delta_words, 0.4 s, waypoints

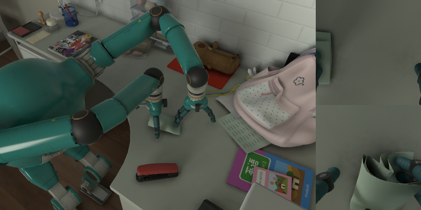R -12 807 646, 3 100 -9, -10 10 99, 79, tips 0 -49 146, 12 46 146, -12 47 146. L 144 798 662, 6 100 1, 100 -6 4, 126, tips 0 75 145, 12 -73 147, -12 -74 147. Camera 829, 0 73 69, 100 1 0

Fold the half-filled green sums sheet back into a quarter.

R right 6 down 3 near 49 tipnear 1 ccw 10 close 1t500500500i500498500m500500500 L right 2 near 21 ccw 10 close 1t500500500i500499500m500500500
